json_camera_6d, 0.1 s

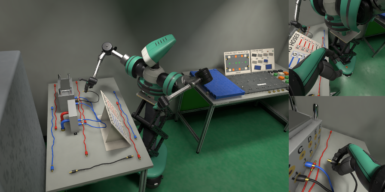R -546 -52 2017, -39 75 53, -15 -62 77, 13, tips 15 30 124, 24 58 126, 6 59 125, -10 43 56, -22 42 51. L 140 119 1540, 31 70 64, 51 44 -74, 29, tips 15 -25 124, 24 -69 125, 7 -68 125, -10 -40 66, -21 -39 60. Base. Camera 2093, 8 -82 -56
{"right": {"position": [-0.546, -0.052, 2.017], "rotation": [-0.908, -0.219, -0.358, -0.154, -0.618, 0.771], "gripper": 0.013, "thumb": [0.015, 0.030, 0.124], "index": [0.024, 0.058, 0.126], "middle": [0.006, 0.059, 0.125], "ring": [-0.010, 0.043, 0.056], "little": [-0.022, 0.042, 0.051]}, "left": {"position": [0.140, 0.119, 1.540], "rotation": [0.803, -0.554, 0.220, 0.508, 0.444, -0.738], "gripper": 0.029, "thumb": [0.015, -0.025, 0.124], "index": [0.024, -0.069, 0.125], "middle": [0.007, -0.068, 0.125], "ring": [-0.010, -0.040, 0.066], "little": [-0.021, -0.039, 0.060]}, "base": [0.000, 0.000, 0.000]}

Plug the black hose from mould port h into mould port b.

{"right": {"position": [-0.545, -0.044, 1.976], "rotation": [-0.879, -0.156, -0.450, -0.276, -0.604, 0.748], "gripper": 0.001, "thumb": [0.017, 0.043, 0.120], "index": [0.022, 0.051, 0.123], "middle": [0.006, 0.054, 0.123], "ring": [-0.010, 0.043, 0.056], "little": [-0.022, 0.042, 0.051]}, "left": {"position": [0.140, 0.119, 1.540], "rotation": [0.803, -0.553, 0.220, 0.508, 0.444, -0.738], "gripper": 0.029, "thumb": [0.015, -0.025, 0.124], "index": [0.024, -0.069, 0.125], "middle": [0.007, -0.069, 0.125], "ring": [-0.010, -0.040, 0.066], "little": [-0.021, -0.040, 0.059]}, "base": [0.000, 0.000, 0.000]}
